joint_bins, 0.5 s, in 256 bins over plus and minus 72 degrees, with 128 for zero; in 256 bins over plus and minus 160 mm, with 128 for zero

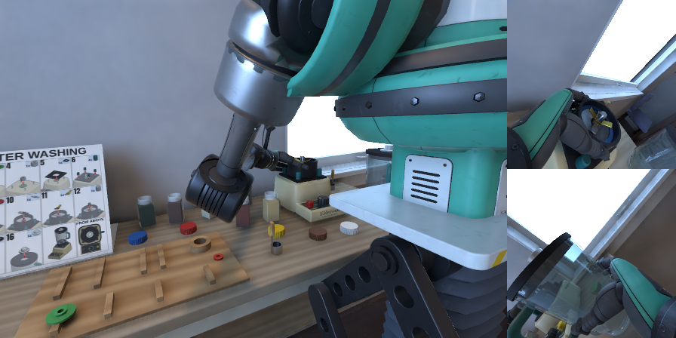R joints 49 80 -121 96 -100 -70 -100, 351 -351 84, 56 83 -3, 83 -56 0, 96, tips 17 -18 121, 21 113 120, 4 112 122, -12 110 120, -28 102 103. L joints 32 14 -40 77 83 -37 19, 525 -106 145, -22 -90 -37, -97 23 1, 96, tips 15 10 124, 20 -102 125, 4 -102 126, -13 -100 123, -28 -102 104. Torso joints 335. Base. Camera -214 372 343, 90 -36 -24, -38 -92 -3

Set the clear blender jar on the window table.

128 129 128 129 128 129 128 255 127 129 128 128 128 128 128 128 128 128 128 128 129 126 129 128 128 128 128 128 128 128 217 128 128 128 128 128 128 128 128 128 128 128 128 128 128 128 128 128 128 128
